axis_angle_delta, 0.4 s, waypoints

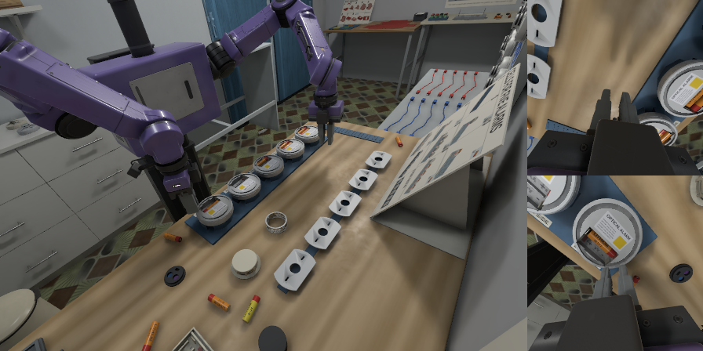R 372 -161 75, 0 0 -100, 84 -54 0, 13. L 496 282 76, 5 2 -100, -96 -26 -5, 16. Base. Camera 829 -316 485, -58 53 -62, 74 66 -13

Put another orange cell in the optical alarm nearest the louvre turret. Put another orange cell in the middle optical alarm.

right position: -0.7 -2.6 0.0; rotation: 0.00 0.00 -1.00 22.5; gripper: 1.8
left position: 7.9 10.5 0.2; rotation: 0.10 -0.26 0.96 8.7; gripper: 2.1
base: 0.0 0.0 0.0
